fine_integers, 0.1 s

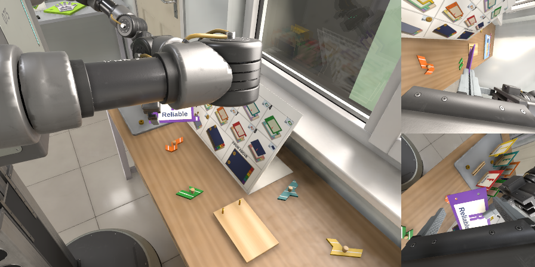R 374 141 220, 15 55 -82, 22 79 57, 110. L 442 186 210, 23 -83 -51, -15 -55 82, 1. Base. Camera 271 -577 730, 25 70 -67, 94 -33 0
37383,14137,21961,3919,28947,9134,11000,44169,18646,20988,21283,-301,3377,117,0,0,0

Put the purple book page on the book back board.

37393,14295,21705,3921,28947,9134,11000,44164,18623,20984,21276,-308,3387,0,4,0,-1
